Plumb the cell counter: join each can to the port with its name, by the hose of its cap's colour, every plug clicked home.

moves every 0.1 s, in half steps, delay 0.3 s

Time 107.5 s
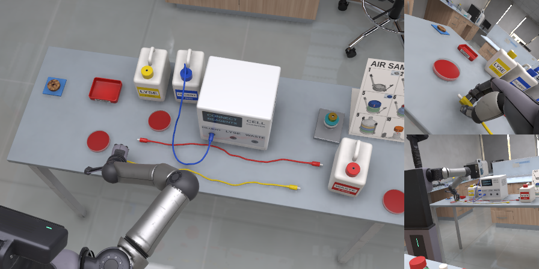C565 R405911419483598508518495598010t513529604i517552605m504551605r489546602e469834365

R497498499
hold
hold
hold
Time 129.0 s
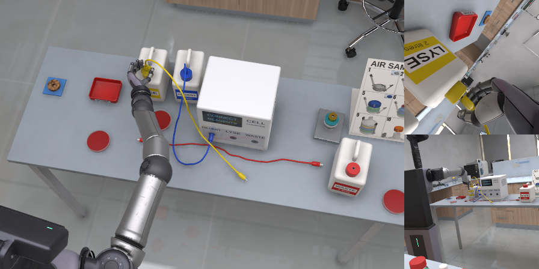C565 R432876487546521586412502547030t513518605i518561605m503560605r490557602e451831374

R476492460e526470489
R468486440
R461480430
R468482435
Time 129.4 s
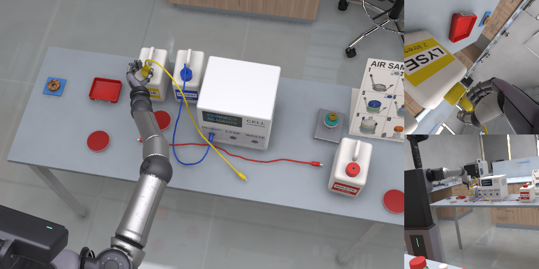C565 R431876486546521586411502546030t513518605i518561605m503561605r489561602e451831374

R474484450
R487490469
hold
hold
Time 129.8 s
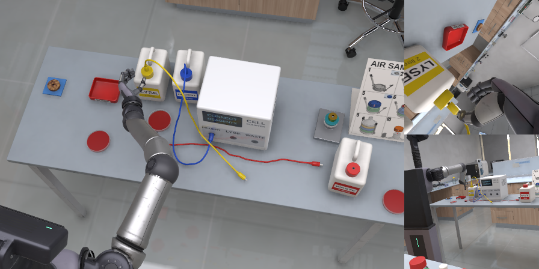C565 R425873475546521586411502546030t513518605i518561605m503561605r489561602e457823372

R497498499
hold
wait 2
R506502513
R513504531
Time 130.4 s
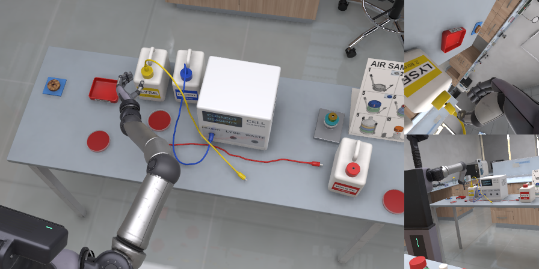C565 R424873473546521586411502546030t513518605i518561605m503561605r489561602e458820371

R521508550
R524510557
R525508553
R520506542
R514504529
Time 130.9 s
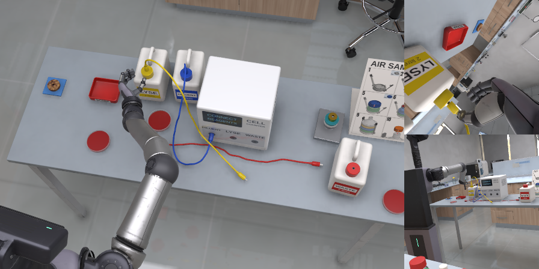C565 R426873477546521586411502546030t513518605i518561605m503561605r489561602e456823372

R509502522
R506502513
hold
hold
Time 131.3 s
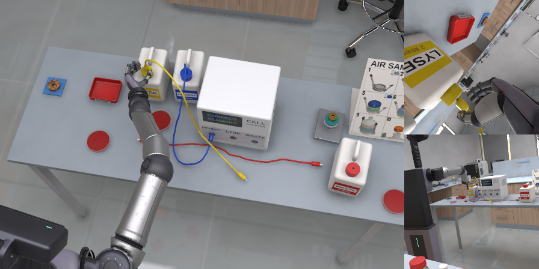C565 R430875485546521586411502546030t513518605i518561605m503561605r489561602e452829374

hold
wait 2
Rt500506500i500496500m500495500r500495500
hold
Ri500496500m500495500r500495500
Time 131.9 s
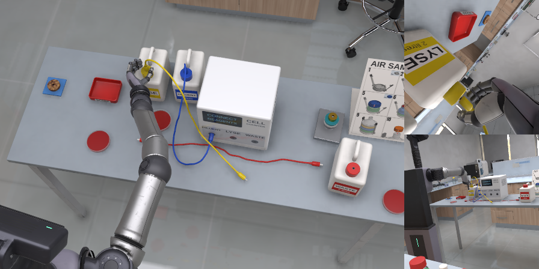C565 R431876487546521586411502546030t513518605i518561605m503561605r489561602e450831375

Rt500505500i500496500m500495500r500495500
Rt500504500i500496500m500495500r500495500
Rt500505500i500496500m500495500r500495500
Rt500499500i500496500m500495500r500494500
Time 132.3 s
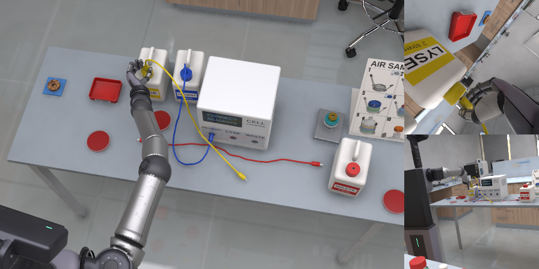C565 R431876487546521586411502546020t513523605i517557605m503556605r489556602e450831375

Ri500496500m500495500r500494500
Ri500495500m500499499r500494500
Ri500495500r500494500
Rt500504499i500500499m500498499r500497500
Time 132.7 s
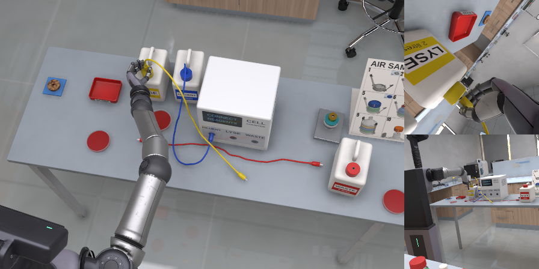C565 R431876487546521586411502546014t513525605i517552605m503550606r489550602e451831375

Rt501515496i500494498m500495499
Rt502526490i499488494m501492497
Rt503531486i499483493m501490496
Rm501490495
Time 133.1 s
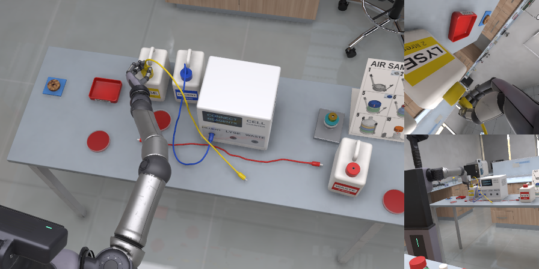C565 R431876487546521586411502546013t513524605i518550605m503549605r489544603e450831375

Rm500489495r500499500
Rt503528487
R497504499
R498510501
R498514501
R498518501t504530486i500482493r501495497
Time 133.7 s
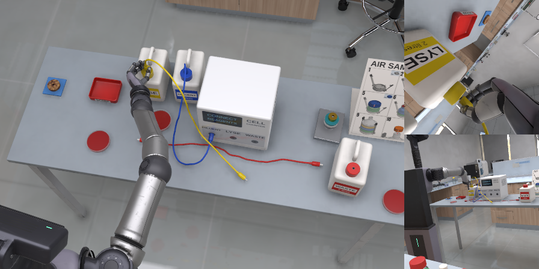C565 R431876487546521586411502546009t513527604i517550605m503548605r489544603e451831375

R496520502
R498524501e498520501
R502524499e502518499
R505524496t506532485m502489495r501496498e506514498
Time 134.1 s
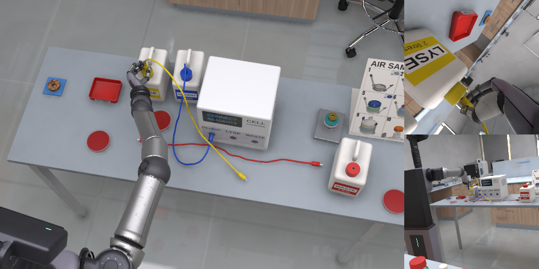C565 R431876487546520587412502547009t512527604i518549605m502548605r489544603e450833375

R505526496497500499500e502510499
Re502510499
hold
R505526496495500498500
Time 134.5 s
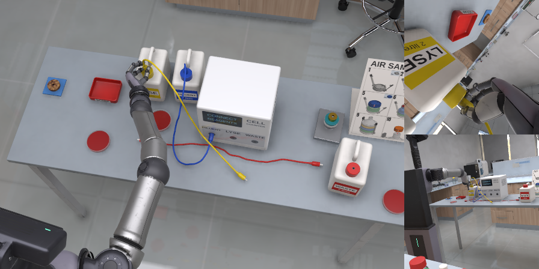C565 R430876488546519587412501547008t510527604i524547605m503547605r490543602e449835375

hold
hold
hold
R503520497t506531486i493485493r500497498
